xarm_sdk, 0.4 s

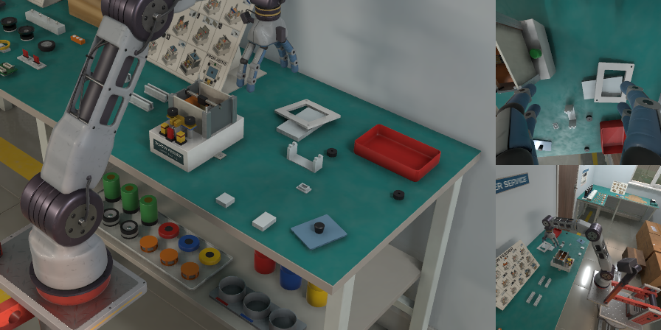R 915 -45 155, -1 -6 -100, 99 -14 -1, 126, tips 18 -72 147, 18 72 146, -18 72 147, -18 -72 147. Base. Camera -389 -1053 1100, 62 51 -59, 64 -76 2
arm.set_servo_cartesian([914.7, -45.3, 154.6, -179.7, 3.4, 82.3])
arm.set_gripper_position(850)
arm.move_thumb(17.9, -72.0, 146.7)
arm.move_index(18.4, 72.0, 146.5)
arm.move_middle(-18.4, 72.0, 146.6)
arm.move_ring(-18.4, -72.0, 146.7)
base.move(0.0, 0.0, 0.0)

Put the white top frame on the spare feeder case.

arm.set_servo_cartesian([981.6, -56.7, 109.5, -178.0, 5.9, 79.7])
arm.set_gripper_position(847)
arm.move_thumb(17.9, -71.9, 146.8)
arm.move_index(18.4, 71.9, 146.6)
arm.move_middle(-18.4, 71.9, 146.7)
arm.move_ring(-18.4, -71.5, 146.9)
base.move(0.0, 0.1, 0.0)
